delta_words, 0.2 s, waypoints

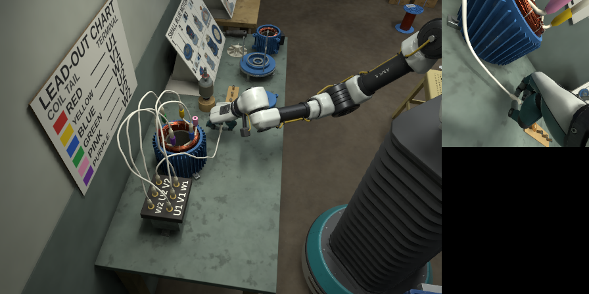R -3 884 822, 0 96 28, -99 -4 12, 1, tips 18 34 106, 19 57 108, 6 44 68, -10 42 60, -21 40 55. Base. Camera 911, 0 77 64, 100 0 0

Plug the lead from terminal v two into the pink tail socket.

R up 10 near 2 tipnear 2 cw 2 tipleft 3 close 1t501505497i501495497m500500498r500500498l500501498 B500500500
